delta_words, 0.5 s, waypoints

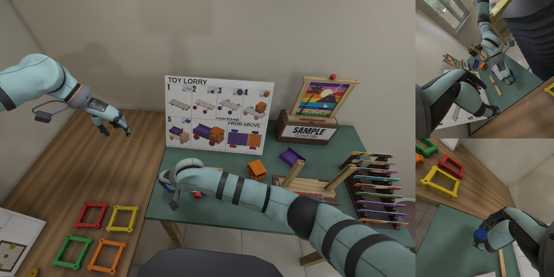R -131 624 293, 0 100 0, -81 0 58, 23, tips 13 21 104, 18 56 106, 4 57 105. L -258 414 361, 0 100 0, -100 0 2, 30, tips 12 -9 105, 12 -68 105, 6 -36 62. Base. Head 6 49. Camera 685, 0 77 64, 100 0 0

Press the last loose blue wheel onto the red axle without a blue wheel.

R right 5 up 1 near 1 tipaway 0 close 15t501514497i500491497m500495499 L right 7 up 2 near 1 tipaway 0 open 1t500500500i500500500m500500500 B500422500 E501500
